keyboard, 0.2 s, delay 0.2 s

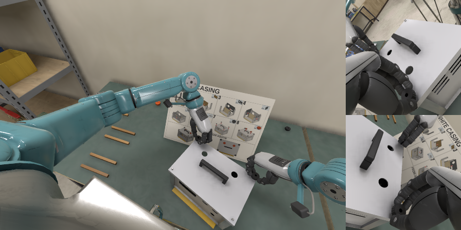R 270 504 192, 0 100 -1, -46 1 89, 17, tips 14 30 124, 24 61 125, 6 63 124. L 100 504 340, 0 100 1, -60 -1 80, 16, tips 16 -31 123, 24 -62 124, 6 -62 124. Base. Head 28 48. Camera 1514, 0 74 67, 100 0 0

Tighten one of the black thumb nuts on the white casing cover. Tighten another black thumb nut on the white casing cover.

R> w1 e16 z2 thumb -2 -9 2 index 0 3 1 middle 0 4 1 L> r1 e15 z2 thumb 0 9 2 index 1 -4 1 middle 0 -4 1
